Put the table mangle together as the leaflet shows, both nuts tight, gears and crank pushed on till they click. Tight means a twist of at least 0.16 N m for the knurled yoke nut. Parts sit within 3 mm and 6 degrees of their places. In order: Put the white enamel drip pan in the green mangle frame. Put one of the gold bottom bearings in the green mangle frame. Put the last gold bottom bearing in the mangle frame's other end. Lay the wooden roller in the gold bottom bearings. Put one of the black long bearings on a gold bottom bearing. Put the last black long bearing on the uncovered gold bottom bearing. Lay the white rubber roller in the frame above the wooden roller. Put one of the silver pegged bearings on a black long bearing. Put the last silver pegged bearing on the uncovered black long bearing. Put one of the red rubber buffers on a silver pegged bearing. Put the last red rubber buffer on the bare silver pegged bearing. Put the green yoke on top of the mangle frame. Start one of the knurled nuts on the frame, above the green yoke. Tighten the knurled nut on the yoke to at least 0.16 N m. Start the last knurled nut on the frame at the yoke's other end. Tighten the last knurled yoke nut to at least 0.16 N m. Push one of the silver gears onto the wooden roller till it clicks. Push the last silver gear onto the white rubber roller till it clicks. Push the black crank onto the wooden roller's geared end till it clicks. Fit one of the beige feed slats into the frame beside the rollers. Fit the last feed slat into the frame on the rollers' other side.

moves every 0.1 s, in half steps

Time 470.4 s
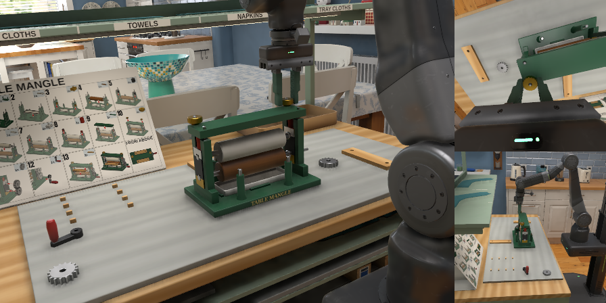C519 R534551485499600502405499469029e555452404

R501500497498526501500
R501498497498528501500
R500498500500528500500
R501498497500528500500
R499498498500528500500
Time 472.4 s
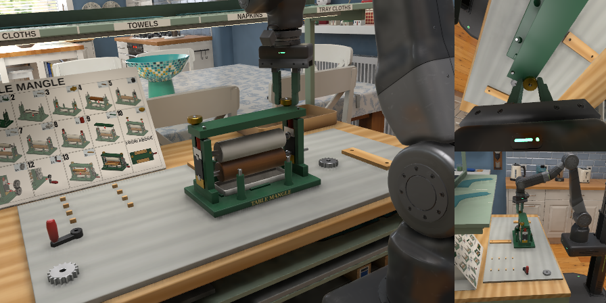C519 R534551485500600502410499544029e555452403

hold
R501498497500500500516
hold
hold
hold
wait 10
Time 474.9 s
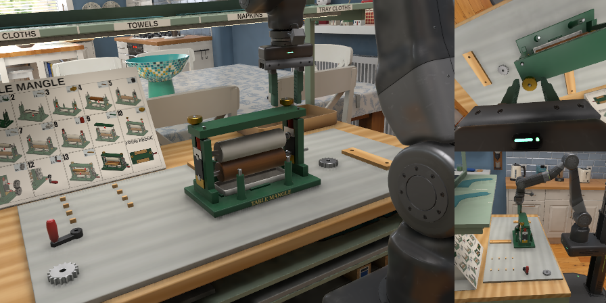C519 R534551485499600502403500476045e555451403

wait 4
R502498499500500500493
hold
hold
hold
R499498498500500500493
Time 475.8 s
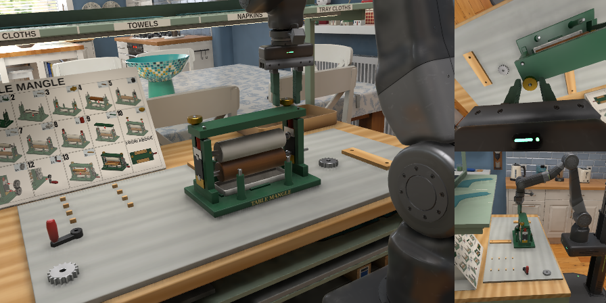C519 R534551485499600502403500476031e555452403

hold
R499498498500500500493
hold
hold
hold
R499500498500500500493
hold
hold
hold
R501498497
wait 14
R501498497500504500500
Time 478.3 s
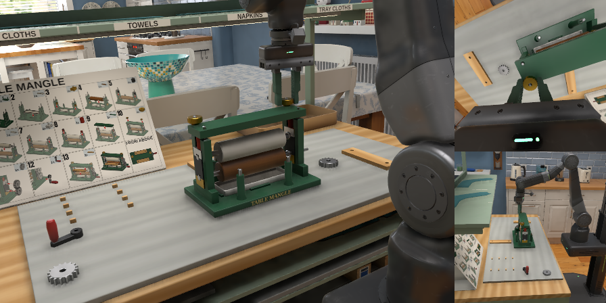C519 R534551485499600502403500477029e555452403

R501498497500512500500
R501498497500518500500
R501498497500520500500
R501498497500516500500
R501498497500510500500
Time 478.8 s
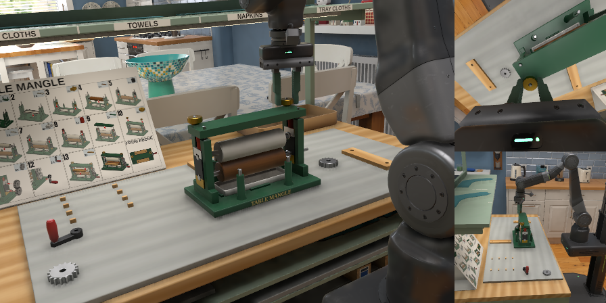C519 R534551485499600502401500490029e555452403

R499498498500508500500
R499498498500508500500
R499498498501510502500
R501498497501510502500
R501498497500508500500
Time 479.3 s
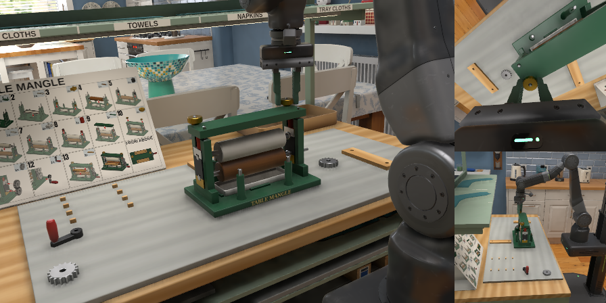C519 R534551485499600502400499497029e555451403

R501498497500508500500
R499498498500508500500
R499498498500508500500
R499498498500508500500
R501498497500508500500
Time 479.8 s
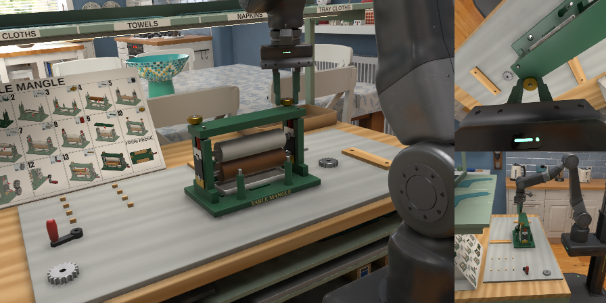C519 R534551485500600502400500504029e555452403

R501500497500508500500
R501500497501508502500
R499500498501508502500
R500498500500508500500
R500498500500508500500
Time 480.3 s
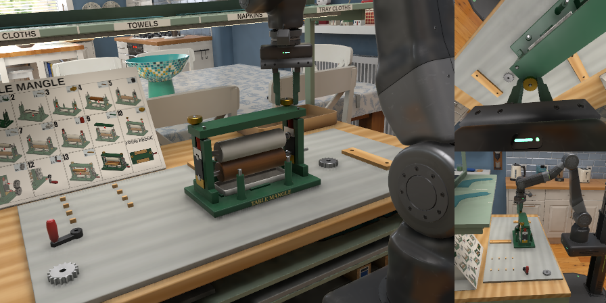C519 R534551485500600502400500510028e555451403

R499498498500508500500
R499498498500508500500
R501498497500500500500
hold
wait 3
R499498498500498500516
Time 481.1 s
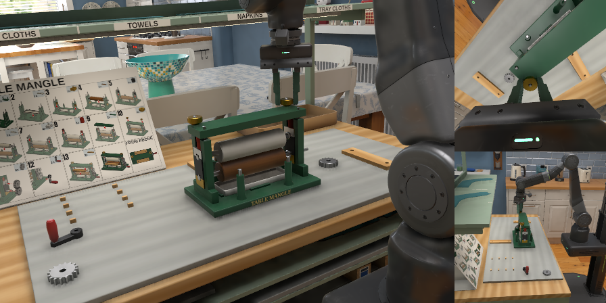C519 R534551485500600502401500512028e555451403

hold
hold
hold
R502500499
hold
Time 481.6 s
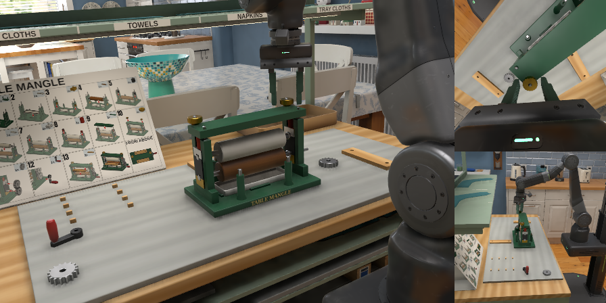C519 R534551485500600502401500512044e555452403

hold
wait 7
R499490498
R499482498
R501472497
R506466498500498500503
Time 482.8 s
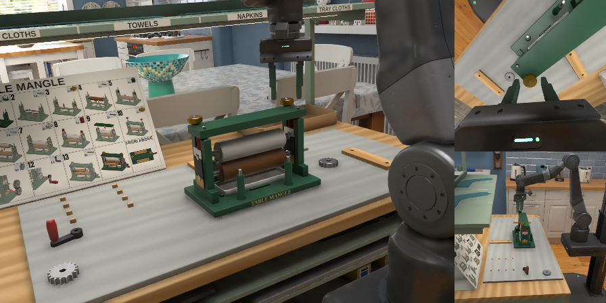C519 R534547485500600502401500511044e556451402

R517466507496494499500
R531472516494490500509
R549486525489484500500
R566498529485478499505
R569510532483476500500
